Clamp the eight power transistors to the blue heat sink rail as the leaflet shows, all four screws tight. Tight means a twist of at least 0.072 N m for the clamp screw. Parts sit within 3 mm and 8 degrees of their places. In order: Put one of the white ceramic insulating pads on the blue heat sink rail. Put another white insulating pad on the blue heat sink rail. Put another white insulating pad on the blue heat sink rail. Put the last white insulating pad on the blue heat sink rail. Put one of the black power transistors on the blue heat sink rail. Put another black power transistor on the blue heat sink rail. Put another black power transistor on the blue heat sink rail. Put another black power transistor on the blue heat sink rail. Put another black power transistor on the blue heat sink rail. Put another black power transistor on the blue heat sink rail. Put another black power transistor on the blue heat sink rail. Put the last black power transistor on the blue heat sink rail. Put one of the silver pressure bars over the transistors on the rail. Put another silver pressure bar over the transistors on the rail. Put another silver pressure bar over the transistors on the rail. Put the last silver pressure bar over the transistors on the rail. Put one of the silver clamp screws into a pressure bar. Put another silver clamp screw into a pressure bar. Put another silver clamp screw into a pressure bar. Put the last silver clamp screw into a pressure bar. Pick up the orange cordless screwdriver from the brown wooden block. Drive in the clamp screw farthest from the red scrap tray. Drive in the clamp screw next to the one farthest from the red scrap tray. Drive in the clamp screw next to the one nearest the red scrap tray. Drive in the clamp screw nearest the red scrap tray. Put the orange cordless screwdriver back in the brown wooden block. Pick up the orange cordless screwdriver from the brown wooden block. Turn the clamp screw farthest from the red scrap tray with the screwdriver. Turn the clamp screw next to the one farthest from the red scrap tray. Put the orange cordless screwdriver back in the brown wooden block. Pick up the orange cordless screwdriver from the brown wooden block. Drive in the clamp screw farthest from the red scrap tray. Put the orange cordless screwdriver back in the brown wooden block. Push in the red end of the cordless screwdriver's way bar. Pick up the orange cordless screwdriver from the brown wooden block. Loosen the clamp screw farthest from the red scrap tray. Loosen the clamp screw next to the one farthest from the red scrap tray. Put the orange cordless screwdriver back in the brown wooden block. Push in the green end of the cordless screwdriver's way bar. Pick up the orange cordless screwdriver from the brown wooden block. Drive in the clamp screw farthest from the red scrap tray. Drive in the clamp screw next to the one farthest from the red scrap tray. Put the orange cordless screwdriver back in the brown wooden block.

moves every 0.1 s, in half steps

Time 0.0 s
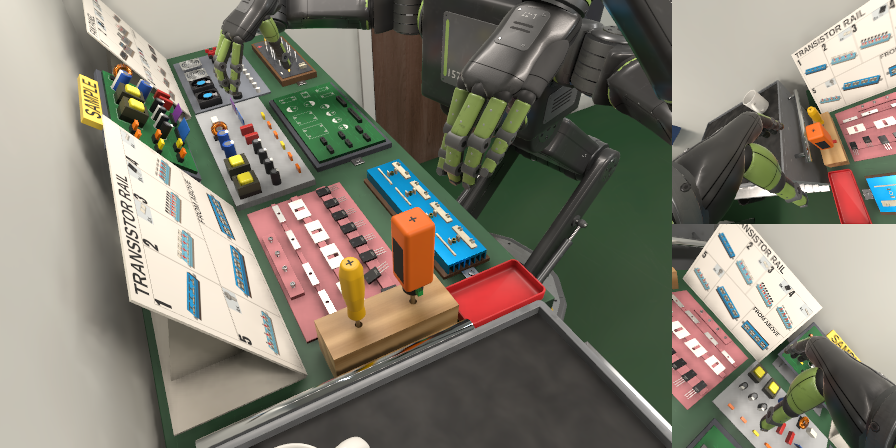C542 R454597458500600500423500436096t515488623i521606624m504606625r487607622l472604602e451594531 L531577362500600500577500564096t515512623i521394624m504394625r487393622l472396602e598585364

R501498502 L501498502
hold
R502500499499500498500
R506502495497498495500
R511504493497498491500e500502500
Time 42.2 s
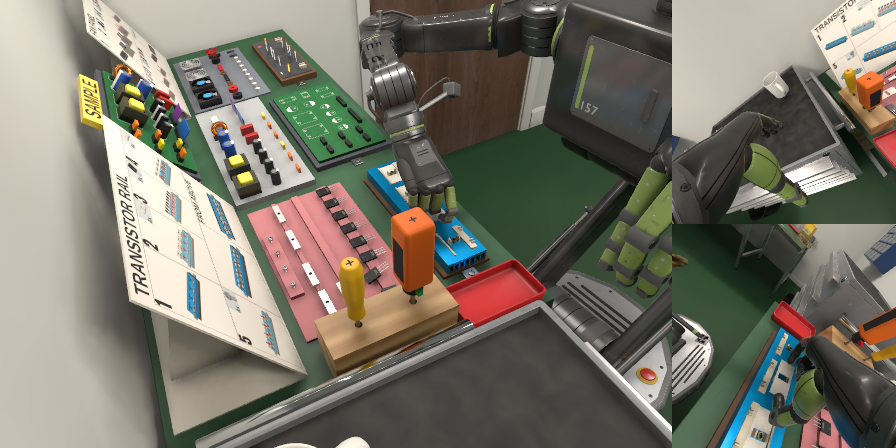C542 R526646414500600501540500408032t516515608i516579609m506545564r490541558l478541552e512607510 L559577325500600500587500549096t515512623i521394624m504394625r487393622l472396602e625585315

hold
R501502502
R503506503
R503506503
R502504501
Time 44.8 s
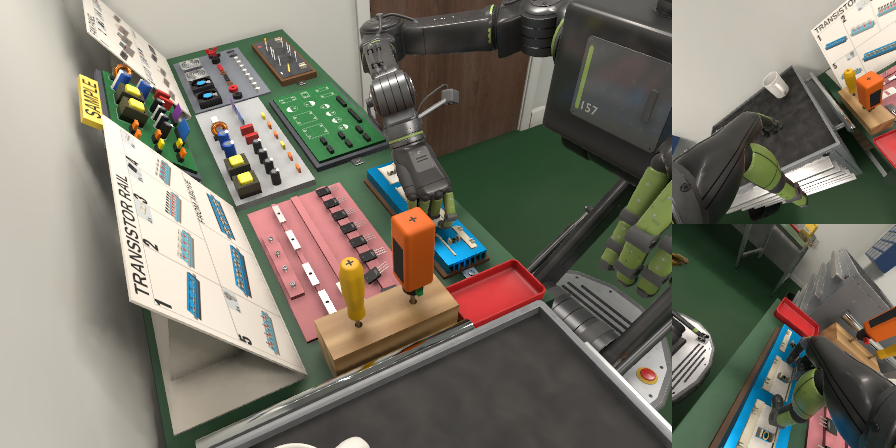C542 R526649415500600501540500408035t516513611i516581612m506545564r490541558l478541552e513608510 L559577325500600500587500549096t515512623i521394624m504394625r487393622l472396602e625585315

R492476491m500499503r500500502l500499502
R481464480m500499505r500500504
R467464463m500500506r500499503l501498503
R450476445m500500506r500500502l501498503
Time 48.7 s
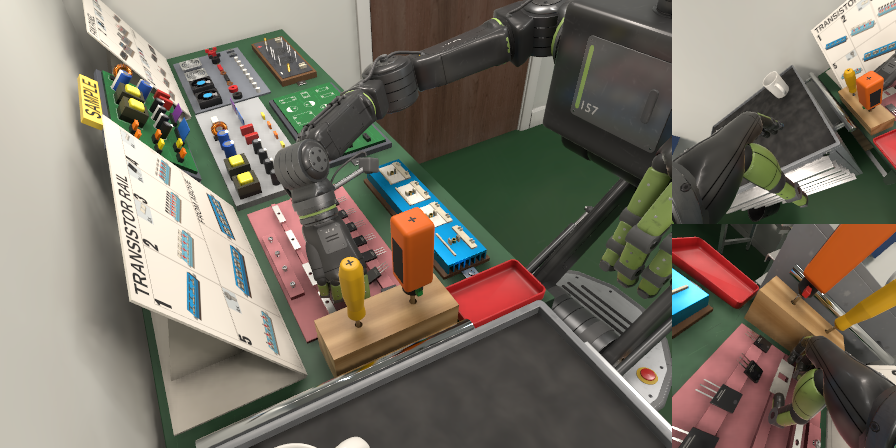C542 R489655378500600500540500408031t516515608i516579608m506544571r490540563l479540556e513610464 L559577325500600500587500549096t515512623i521394624m504394625r487393622l472396602e626585315

R501492502m500500497r500500497l500500498
R503478503
R511458505m500500497r500500497l500501498
R522446511e492476520
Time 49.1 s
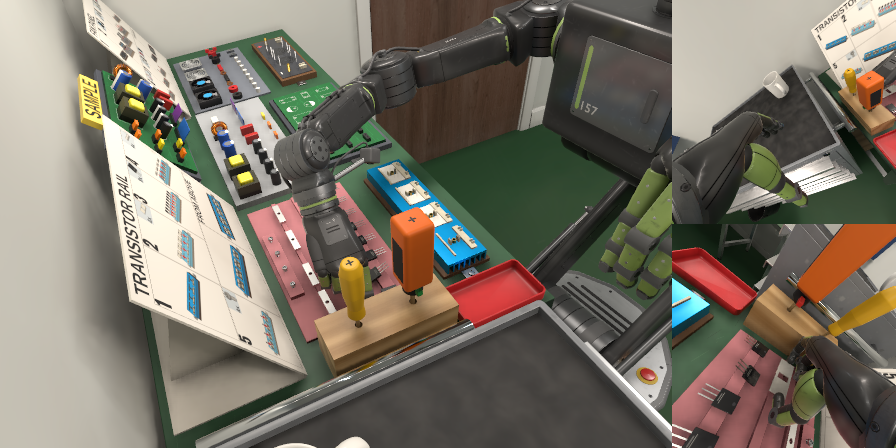C542 R490649378500600500540500408031t516515608i516580609m506544567r490540560l478540554e512608465 L559577324500600500587500549096t515512623i521394624m504394625r487393622l472396602e626585315

R547446523t499504499m500500497r500501498l500501498e487478544
R569452533e485482558
R582466541e488492561
R585478543m500501499r500501499e492496560
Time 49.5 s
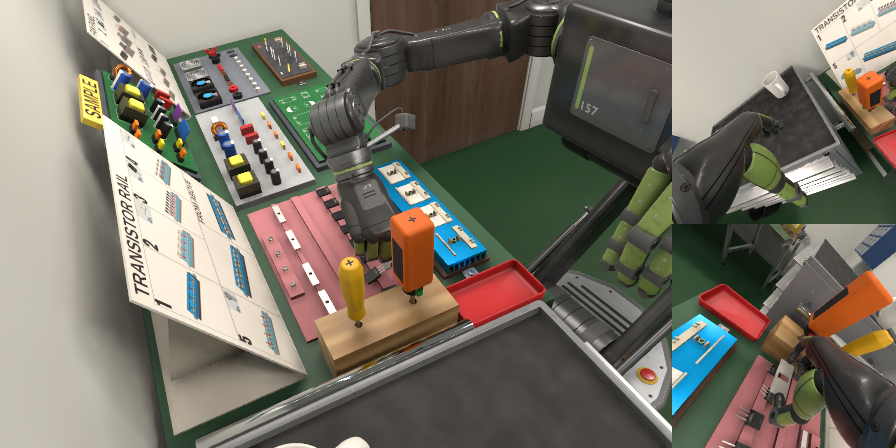C542 R505640385499600500540500408031t516515608i516580609m506544565r490541558l478541553e509604477 L559576325500600500587500549096t515512623i521394624m504394625r487393622l472396602e626585315

R589486544e495498557
R593494545e497496551
R592504542
R584514540
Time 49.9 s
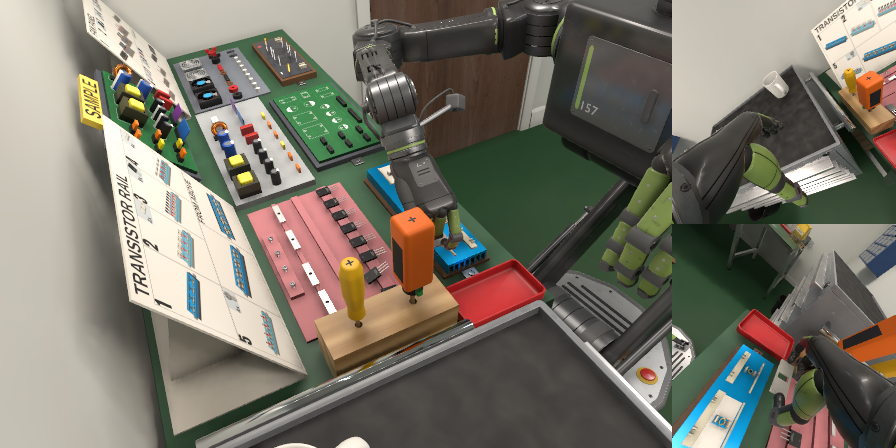C542 R525640394499600499540500408032t516515608i516580609m506545564r490542558l478541552e509603488 L559577325500600500587500549096t515512623i521394624m504394625r487393622l472396602e626585315

R564526532
R540532520
R520520510
R506506506
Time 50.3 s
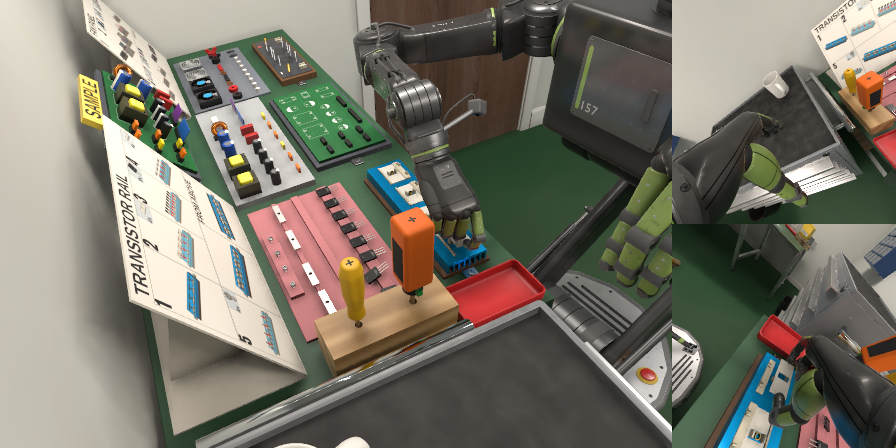C542 R533646398500600500540500408032t516515608i516580609m506545564r490542558l478541552e509606492 L559577325500600500587500549096t515512623i521394624m504394625r487393622l472396602e625585315

hold
hold
R499504502
R499510504
R499510504
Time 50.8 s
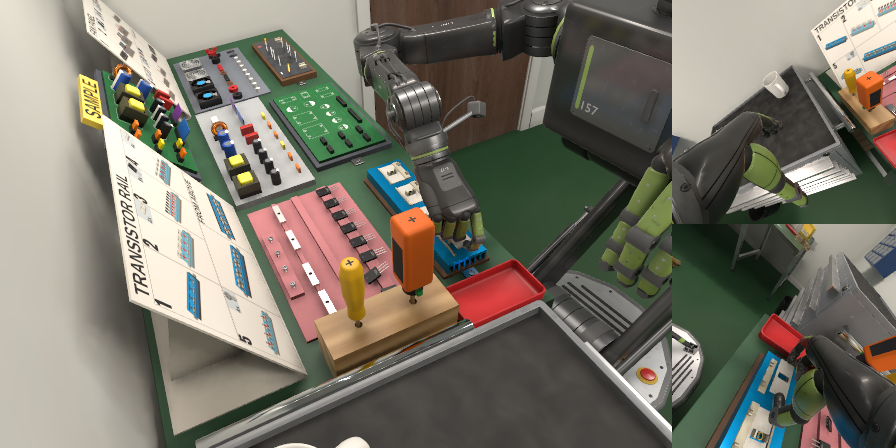C542 R533647398500600500540500408032t516515608i516580609m506545564r490542558l478541552e509607493 L559577325500600500587500549096t515512623i521394624m504394625r487393622l472396602e625585315

R501506504
R501504502
hold
R498500501
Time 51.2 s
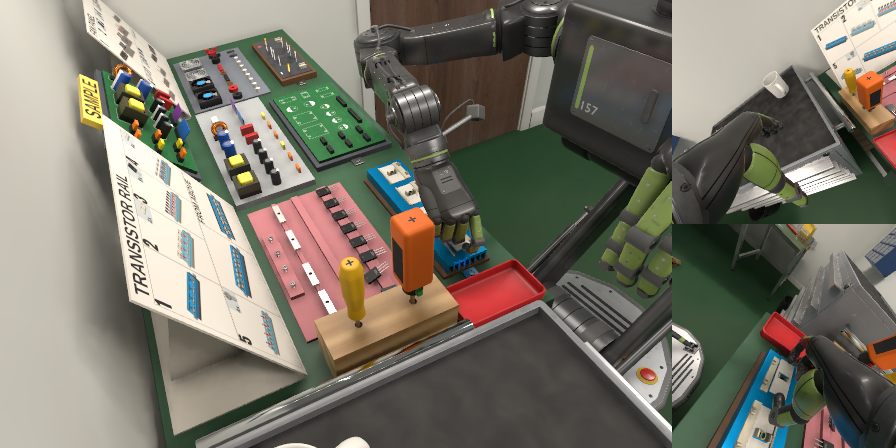C542 R533648398500600500540500408032t516515608i516580609m506545564r490542558l478541552e509608493 L559577325500600500587500549096t515512623i521394624m504394625r487393622l472396602e625585315

R494500500
R494500500
R496500501
R498502501
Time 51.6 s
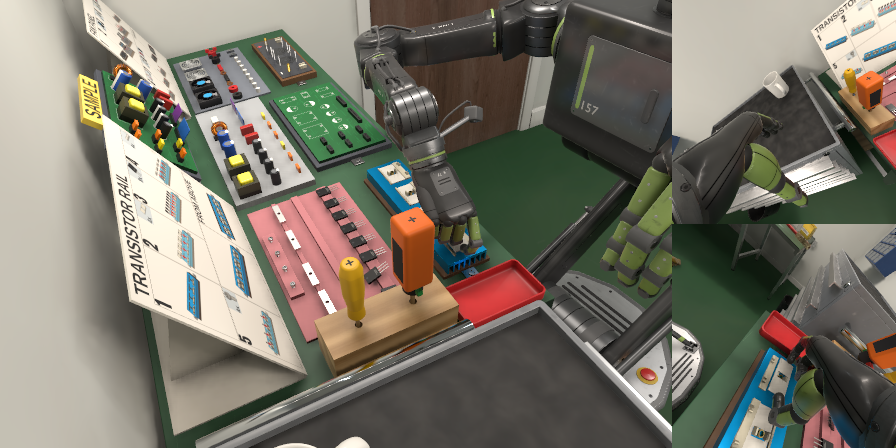C542 R532649398500600500540500408032t516515608i516580609m506545564r490542558l478541552e509608493 L559577325500600500587500549096t515512623i521394624m504394625r487393622l472396602e625585315

R499502502
R501504504t500504499
R505504506t501504499i500496499
R505504504i500495500m500499510r500498508l501498507
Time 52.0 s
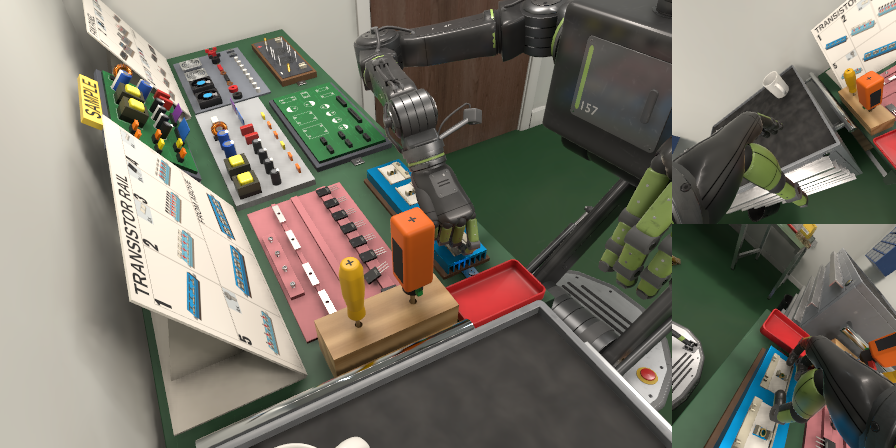C542 R532650398500600500540500408024t516520607i517574607m506545564r490542558l478541552e509608494 L559577325500600500587500549096t515512623i521394624m504394625r487393622l472396602e625585315

R504504501t501503500
R502502501i500496500
Rt500502500i500495500
R501500502t500503500
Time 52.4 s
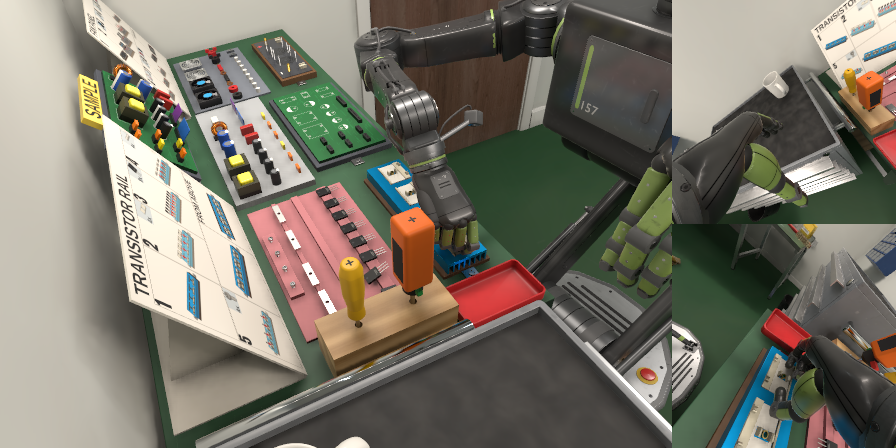C542 R532651398500600500540500408018t517523606i517568607m506544574r490540566l479539559e509609493 L559577325500600500587500549096t515512623i521394624m504394625r487393622l472396602e625585315

Rt500503500i500496501
Rt500496500i499509500
Rt498485505i497519505
Rt498487505i497522505
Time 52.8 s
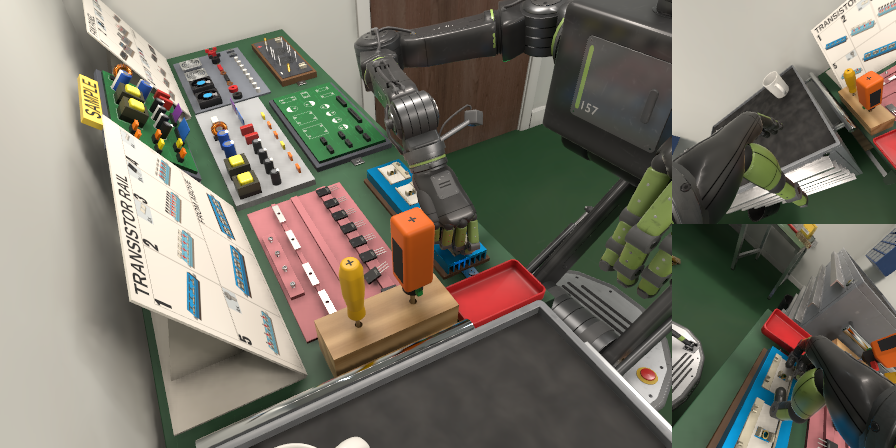C542 R532650398500600499540499408028t516517609i516577609m506544574r490540566l479539559e509609493 L559577325500600500587500549096t515512623i521394624m504394625r487393622l472396602e625585315

Rt497490504i497518505
Rt498494503i499509502
R499504502t500497501i500503501
R499502502t500498501i500500501
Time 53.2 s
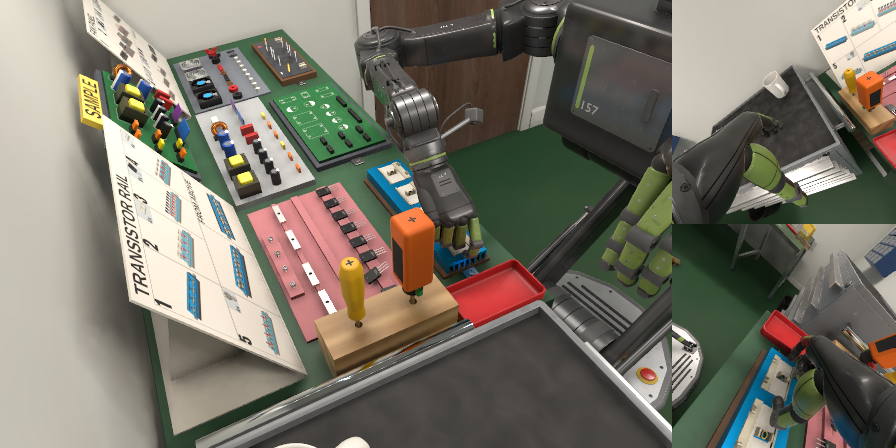C542 R532650398500600499540499408038t514512611i514587612m506544574r490540566l479539559e509609493 L559577325500600500587500549096t515512623i521394624m504394625r487393622l472396602e625585315

R499496504t501498500i500499500
R498488501500502500500i500498500
R493476496500508500500i501496500
R486470490500514500500t501501500i501496500
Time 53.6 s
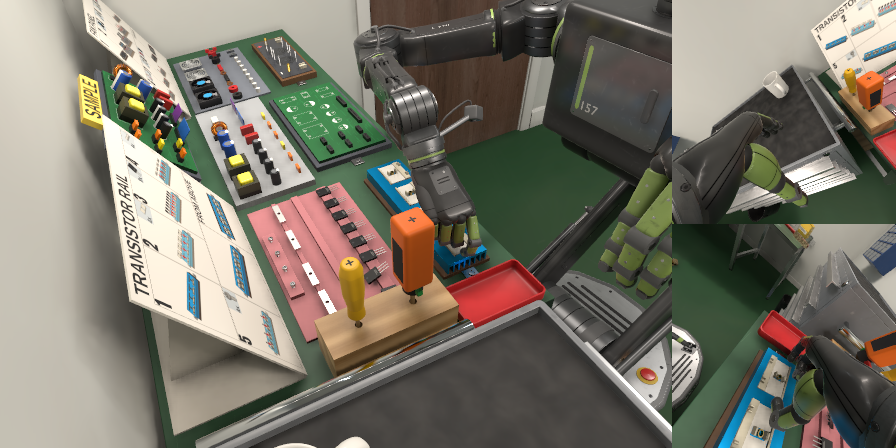C542 R531647398500600500538500407039t515511611i515585612m506544574r490540566l479539559e509607493 L559577325500600500587500549096t515512623i521394624m504394625r487393622l472396602e625585315

R483476487500524500500t500502500i500497500
R483486487500532500500e498484499
R483492487500536500500e498484499
R481494486500536500500e498488491
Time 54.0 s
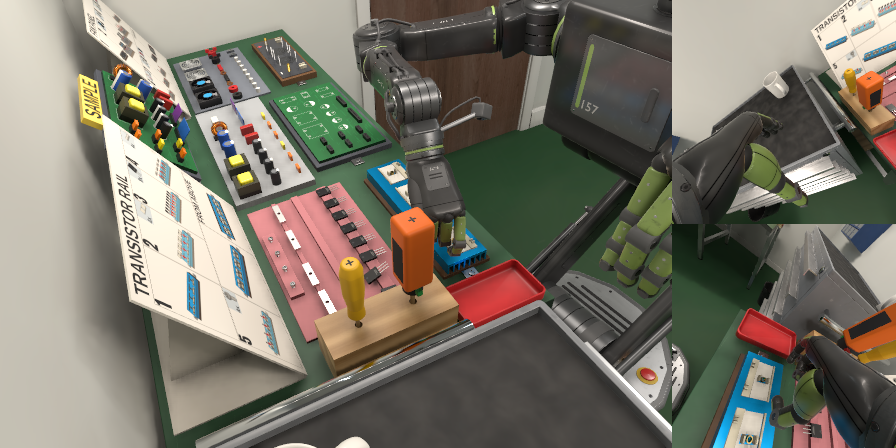C542 R527644394501600500517500401035t515513611i515582612m506544574r490540566l479539559e509604492 L559577325500600500587500549096t515512623i521394624m504394625r487393622l472396602e626585315

R482494484499536502500e498492491
R484494485499536502500e498488485
R486496485500536500500
R486498485500536500500
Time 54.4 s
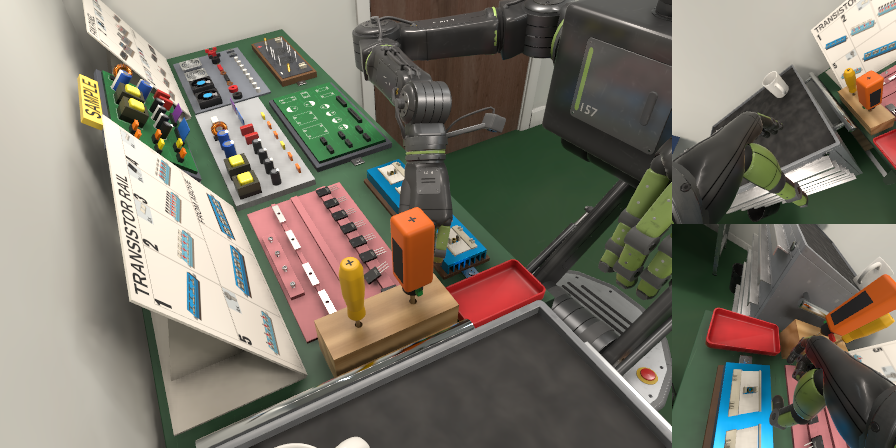C542 R523644391500600500489500401035t515513611i515582612m506544574r490540566l479539559e508602489 L559577325500600500587500549096t515512623i521394624m504394625r487393622l472396602e625585315

R484496485499536502500
R483500487500536500500
R481500486500538500500
R482498484500536500500
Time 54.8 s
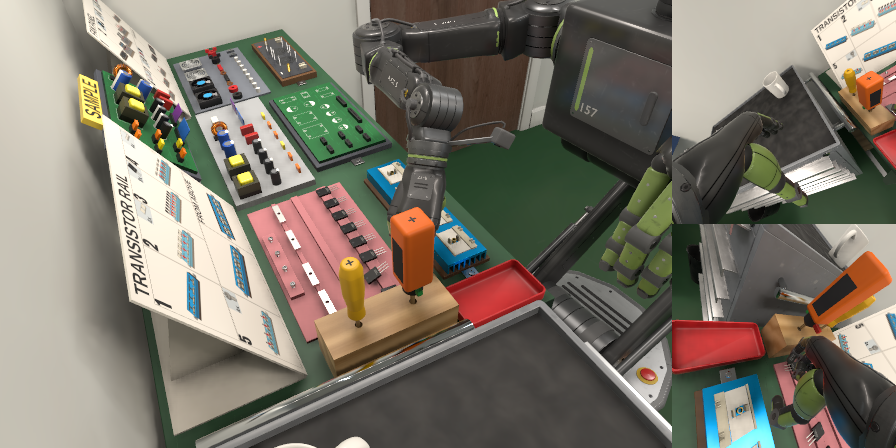C542 R519644387500600500462500408035t515513611i515582612m506544574r490540566l479539559e508601484 L559577325500600500587500549096t515512623i521394624m504394625r487393622l472396602e625585315

R484498485499536502500
R483500487499536502500
R483500487500536500500
R483500487500536500500
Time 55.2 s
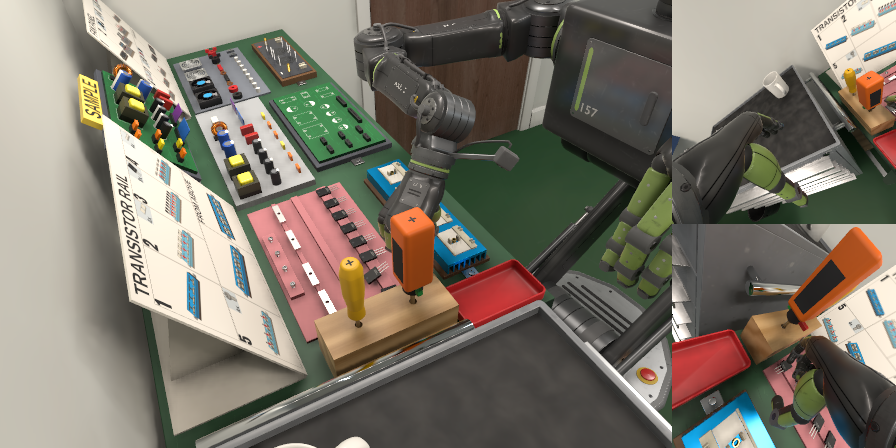C542 R515644383500600500438500422035t515513611i515582612m506544574r490540566l479539559e509601477 L559577325500600500587500549096t515512623i521394624m504394625r487393622l472396602e625585315

R485502489500536500500
R483504488500536500500
R483506488500536500500
R483506488499536502500e509498465
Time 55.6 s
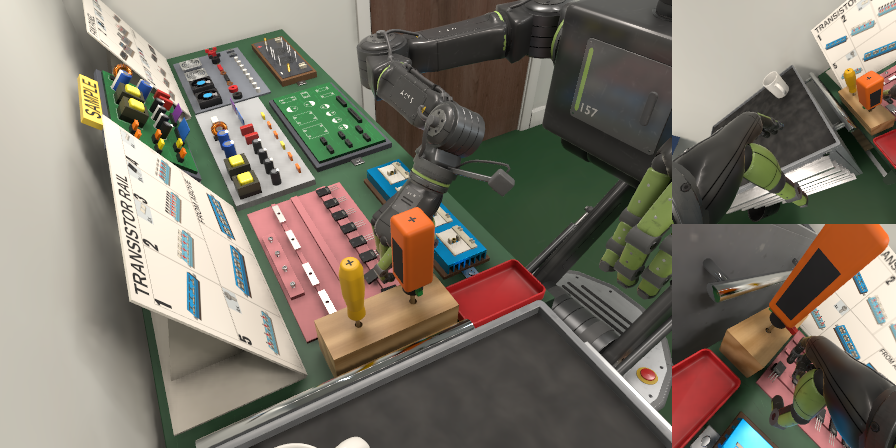C542 R511645380501600500419501442035t515513611i515582612m506544574r490540566l479539559e510601469 L559577325500600500587500549096t515512623i521394624m504394625r487393622l472396602e625585315

R485508489499536502500e510494459
R485510487500536500500
R488518490500530500500
R490516491500520500500
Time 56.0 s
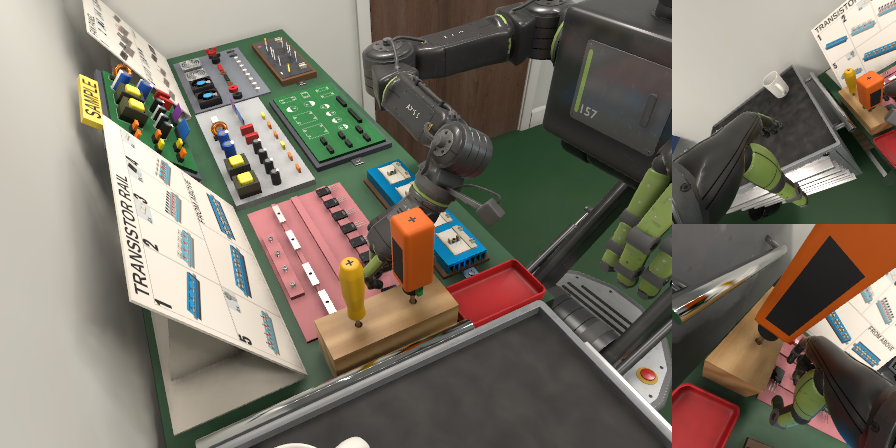C542 R508648377500600500407500465035t515513611i515582612m506544574r490540566l479539559e512601461 L559577324500600500587500549096t515512623i521394624m504394625r487393622l472396602e625585315

R495514496500510500500
hold
hold
hold
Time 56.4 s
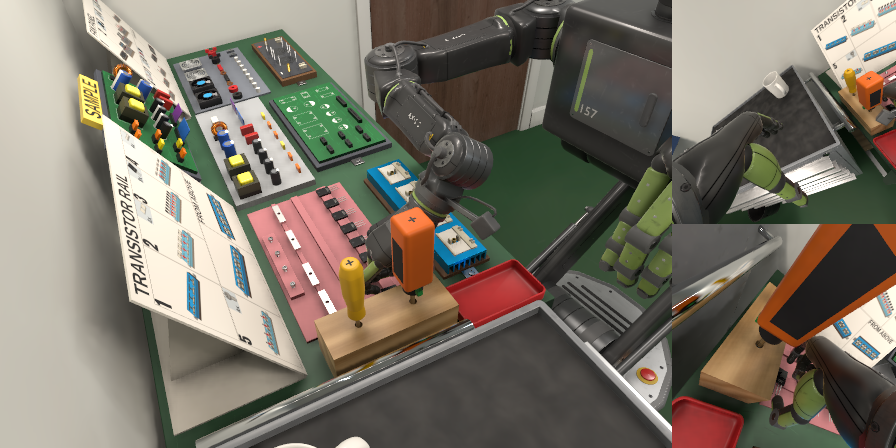C542 R507650376501600500405500469035t515513611i515582612m506544574r490540566l479539559e513603460 L559577325500600500587500549096t515512623i521394624m504394625r487393622l472396602e625585315

R498504506499498502500t500502500i500497500
R497510510499494502500t501510499i502489498m500500498r500501498l500500499
R497512510t501503500i501496500m500500499r499500500l500501500
R498514506t501510498i501491497m500500498r500500498l500501498
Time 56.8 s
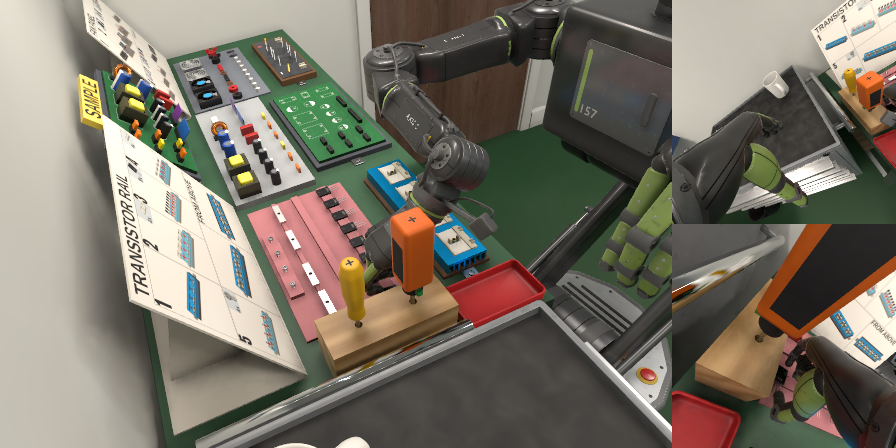C542 R507652377500600500406500466026t516518611i516575612m506544573r490540565l479539559e513604462 L559577325500600500587500549096t515512623i521394624m504394625r487393622l472396602e625585315

R501516502t501516496i502486495m500500497r500500497l500500497
R502516501t502517494i503484493m500500497l501500497
R501510502t500490498i499510498m500500503r500500502l500500502
R501506502t499485499i498515500r500500502l500500502
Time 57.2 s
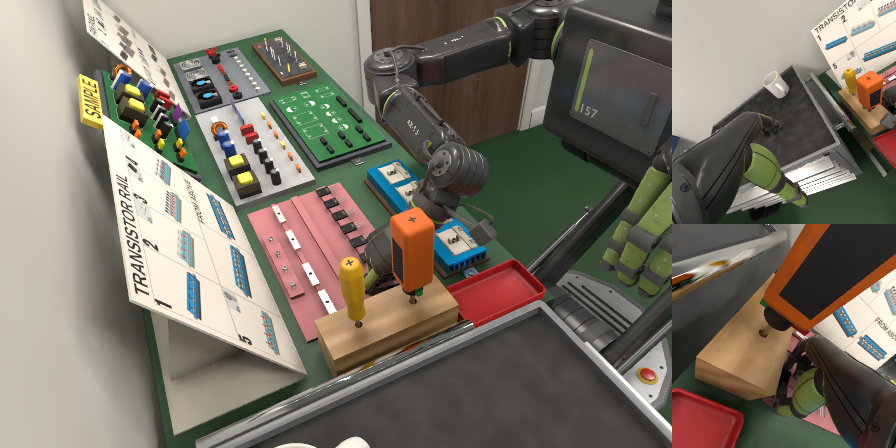C542 R507655378500600500406500466019t516523607i517571607m506544573r490540564l479539558e513605462 L560577325500600500587500549096t515512623i521394624m504394625r487393622l472396602e625585315

Rt500484499i498516500m500500503r500500502
R501498502500500500500t500495499i499504500r500500502l500500501
Rt500501499i500499500
R501496502t501505499i501493500
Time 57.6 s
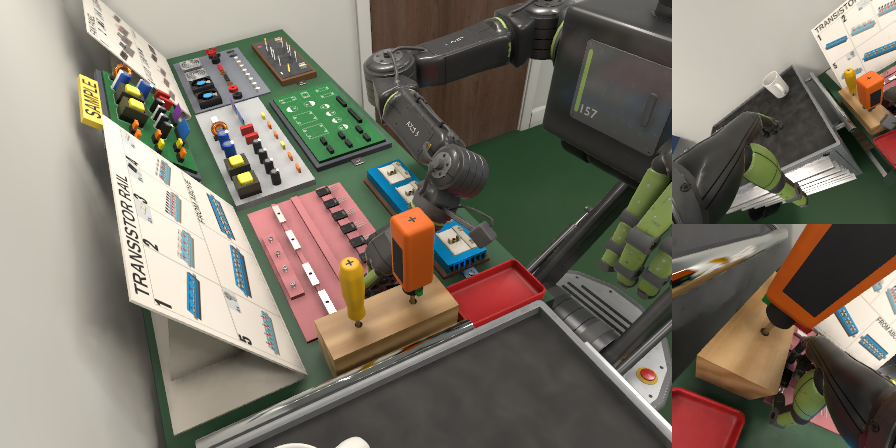C542 R507656378500600500406500466031t516516607i516579607m506544574r490540566l478539559e513606462 L559577325500600500587500549096t515512623i521394624m504394625r487393622l472396602e625585315

Rt501505499
Rt501505499i501495500
Rt500504500i500495500
Ri500495500
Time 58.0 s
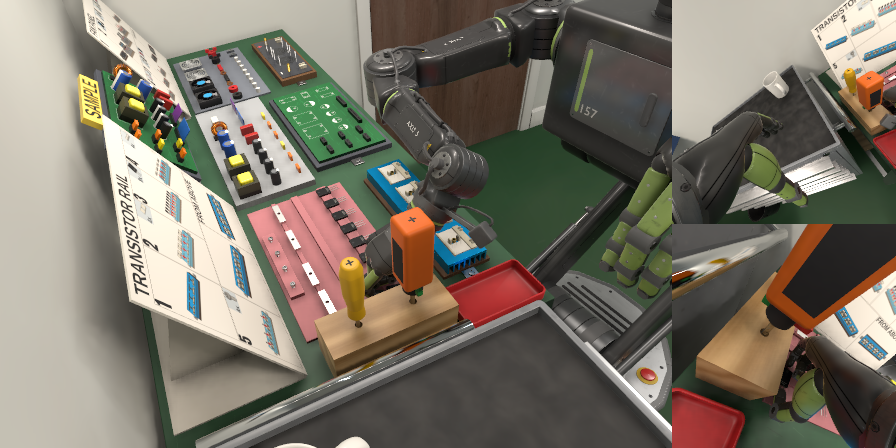C542 R507655377500600500406500466021t516521606i517571607m506544574r490540566l478539559e513606461 L559577325500600500587500549096t515512623i521394624m504394625r487393622l472396602e625585315

Rt500502500i500495500
Ri501495500
Rt501503500i501495500
Rt501504500i501495500
